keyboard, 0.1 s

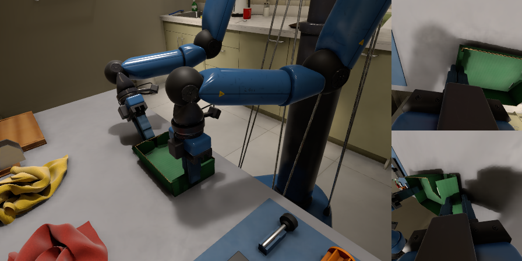R -175 402 619, 40 76 -52, -46 65 60, 26. L -33 395 427, -1 100 -1, -60 0 80, 7. Base. Camera 1229, -3 53 85, 100 6 0

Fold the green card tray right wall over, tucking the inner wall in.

R> d2 r6 s2 L> x2
